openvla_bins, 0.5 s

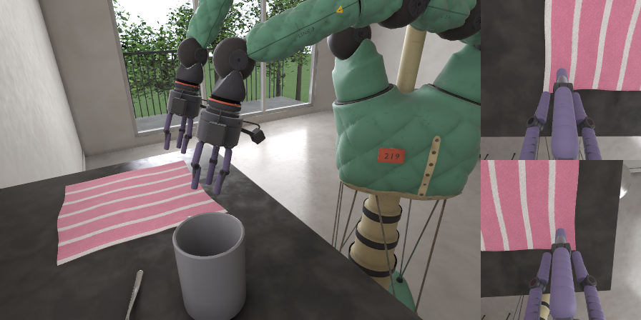R -174 -38 757, -23 93 27, -82 -34 46, 40. L -67 47 563, -23 93 28, -82 -34 46, 39. Camera 333, -3 -91 -41

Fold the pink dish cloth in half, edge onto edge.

127 155 136 128 128 128 100 128 153 136 128 128 128 98
